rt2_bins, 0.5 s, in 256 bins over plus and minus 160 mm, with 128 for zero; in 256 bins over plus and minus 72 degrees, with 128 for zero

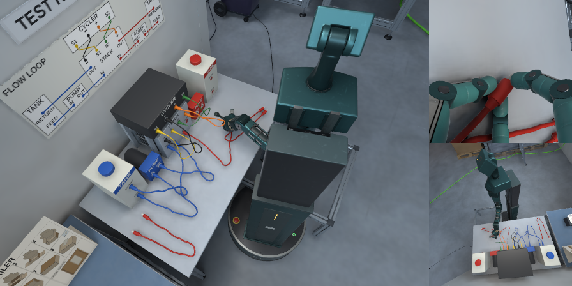R 338 311 838, 74 12 -66, 46 -80 37, 18, tips 0 -14 151, 19 11 152, -13 8 151. Base. Camera -508 115 2055, 47 18 -86, 25 -97 -6

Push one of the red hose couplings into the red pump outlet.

0 128 128 128 129 121 129 254 128 126 128 131 130 129 126 129 129 128 128 128
